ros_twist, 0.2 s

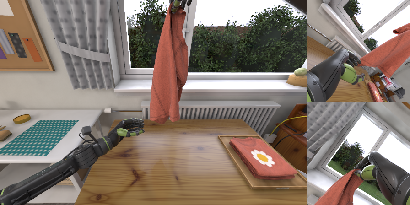R 568 -63 627, 76 14 -64, 63 9 77, 0, tips 15 41 125, 22 52 126, 4 49 126, -12 47 122, -28 49 109. L 510 55 207, 10 -99 4, -99 -10 -5, 35, tips 15 -22 124, 21 -72 126, 4 -72 125, -12 -73 122, -28 -75 109. Base. Head 0 29. Camera 113 1 542, 88 0 -48, 0 -100 0

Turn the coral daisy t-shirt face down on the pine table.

right_twist: {linear: {x: -0.001, y: -0.002, z: 0.000}, angular: {x: 0.00, y: 0.00, z: 0.00}}
right_gripper: {position: 0.000}
right_thumb: {thumb_x: 0.000, thumb_y: 0.000, thumb_z: 0.000}
right_index: {index_x: 0.000, index_y: 0.000, index_z: 0.000}
right_middle: {middle_x: 0.000, middle_y: 0.000, middle_z: 0.000}
right_ring: {ring_x: 0.000, ring_y: 0.000, ring_z: 0.000}
right_little: {little_x: 0.000, little_y: 0.000, little_z: 0.000}
left_twist: {linear: {x: -0.001, y: -0.074, z: 0.000}, angular: {x: -0.34, y: 0.00, z: -0.08}}
left_gripper: {position: 0.035}
left_thumb: {thumb_x: 0.000, thumb_y: 0.000, thumb_z: 0.000}
left_index: {index_x: 0.000, index_y: 0.000, index_z: 0.000}
left_middle: {middle_x: 0.000, middle_y: 0.000, middle_z: 0.000}
left_ring: {ring_x: 0.000, ring_y: 0.000, ring_z: 0.000}
left_little: {little_x: 0.000, little_y: 0.000, little_z: 0.000}
cmd_vel: {linear: {x: 0.000, y: 0.000}, angular: {z: 0.00}}
head: {pan: 0.00, tilt: 0.00}
